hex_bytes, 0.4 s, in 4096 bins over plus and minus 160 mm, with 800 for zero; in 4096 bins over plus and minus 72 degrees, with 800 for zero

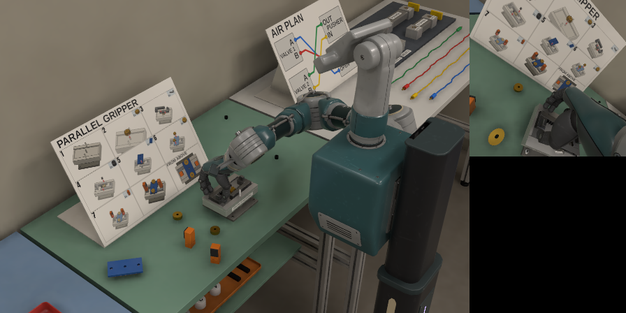R -54 1101 1354, 1 100 0, -72 1 69, 43, tips 15 18 124, 24 76 126, 7 76 126, -10 40 61, -22 40 55. Base. Camera 1162, 0 59 81, 100 0 0

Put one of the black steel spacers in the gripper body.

80280072B8008008008CB8008008008008008008008008008017FE81A7FB80180F800800800
